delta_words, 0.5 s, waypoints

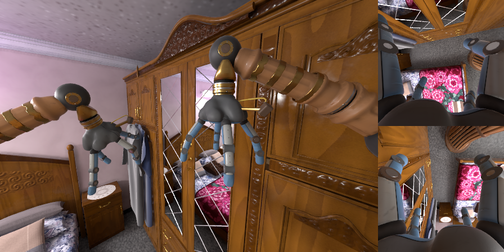R 94 153 361, 0 100 0, -100 0 8, 195, tips 0 -110 179, 109 0 179, 0 109 179, -109 0 179. L -283 230 510, 24 89 38, 95 -13 -30, 138, tips 0 83 179, 140 0 163, 0 -75 179, -141 0 162. Camera 2020, 0 16 99, 100 0 0

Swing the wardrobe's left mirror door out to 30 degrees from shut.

R left 1 tipaway 0 L right 37 down 36 away 110 tipaway 16 cw 7 tipright 8 close 36t500484500i505500495m500523500r494500495
